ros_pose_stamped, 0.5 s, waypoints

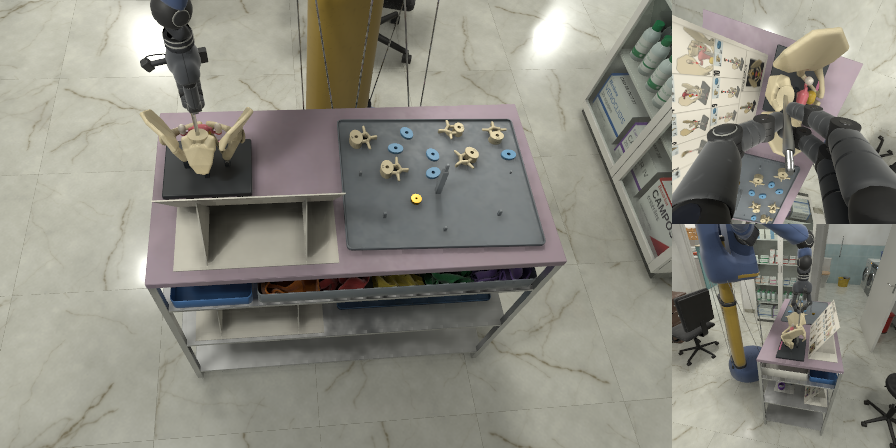R 182 -822 1180, 0 0 -100, -91 42 0, 0, tips 0 -9 175, 15 12 178, -15 2 174. Base. Camera 1012 -1221 2159, -34 38 -86, 67 74 6
pose: {position: {x: 0.1816, y: -0.8218, z: 1.1798}, orientation: {x: 0.540, y: -0.842, z: -0.001, w: 0.001}}
gripper: {position: 0.0000}
thumb: {thumb_x: 0.0000, thumb_y: -0.0094, thumb_z: 0.1750}
index: {index_x: 0.0152, index_y: 0.0120, index_z: 0.1781}
middle: {middle_x: -0.0152, middle_y: 0.0018, middle_z: 0.1743}
base: {forward: 0.0000, left: 0.0000, turn_left: 0.000}

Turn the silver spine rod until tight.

pose: {position: {x: 0.1854, y: -0.8278, z: 1.1805}, orientation: {x: 0.073, y: -0.997, z: -0.001, w: -0.001}}
gripper: {position: 0.0003}
thumb: {thumb_x: 0.0000, thumb_y: 0.0072, thumb_z: 0.1662}
index: {index_x: 0.0152, index_y: -0.0069, index_z: 0.1701}
middle: {middle_x: -0.0152, middle_y: -0.0043, middle_z: 0.1705}
